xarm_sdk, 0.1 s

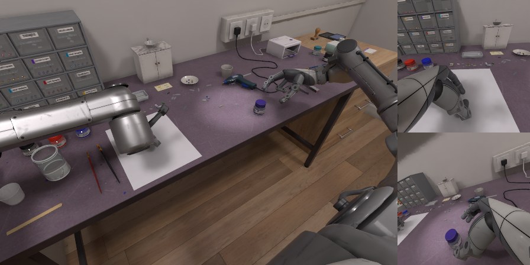R 534 -633 819, 7 82 -57, 100 -8 0, 69, tips 12 8 133, 25 94 136, 7 94 135, -11 43 71. L 605 -170 765, 17 -47 -87, -94 -34 0, 6, tips 17 -35 122, 19 -67 124, 7 -47 80, -11 -43 71. Camera 125 -48 1229, 62 -39 -68, -53 -85 0
right.set_servo_cartesian([533.5, -632.9, 819.0, 179.6, -55.0, 85.5])
right.set_gripper_position(569)
right.move_thumb(11.7, 8.1, 133.5)
right.move_index(25.3, 93.8, 135.5)
right.move_middle(6.7, 93.7, 135.4)
right.move_ring(-10.7, 43.5, 71.5)
left.set_servo_cartesian([605.2, -170.1, 764.7, -179.9, -29.7, -70.1])
left.set_gripper_position(46)
left.move_thumb(17.1, -34.9, 122.3)
left.move_index(18.7, -66.7, 123.9)
left.move_middle(6.9, -46.9, 79.8)
left.move_ring(-10.6, -43.2, 71.4)

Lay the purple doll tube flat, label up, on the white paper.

right.set_gripper_position(568)
right.move_thumb(11.5, 8.1, 133.4)
right.move_index(25.3, 94.4, 135.4)
right.move_middle(6.7, 93.6, 135.4)
right.move_ring(-10.7, 43.5, 71.0)
left.set_servo_cartesian([604.4, -169.9, 761.8, -180.0, -29.7, -70.0])
left.set_gripper_position(42)
left.move_thumb(17.2, -35.1, 122.1)
left.move_index(18.7, -66.7, 123.6)
left.move_middle(6.8, -47.1, 79.0)
left.move_ring(-10.6, -43.2, 71.5)
